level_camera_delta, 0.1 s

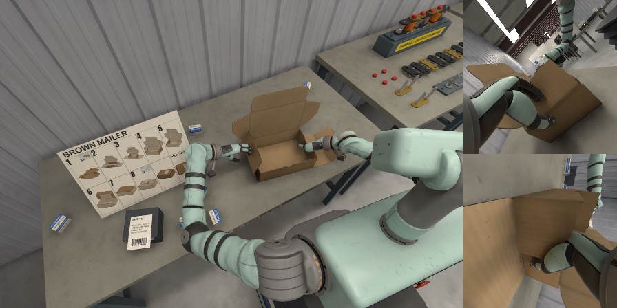R 309 862 628, -21 69 69, -96 0 -30, 0, tips 13 34 104, 18 43 106, 3 44 105. L 34 787 519, 51 84 18, -79 54 -28, 40, tips 13 -12 104, 17 -65 105, 4 -66 105. Base. Camera 896, -1 83 56, 100 2 0

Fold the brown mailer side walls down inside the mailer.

R500503500501500500500t504528486i497478488m501495497 L531506510500504500501t500501500i500500500m500500500 B500500500
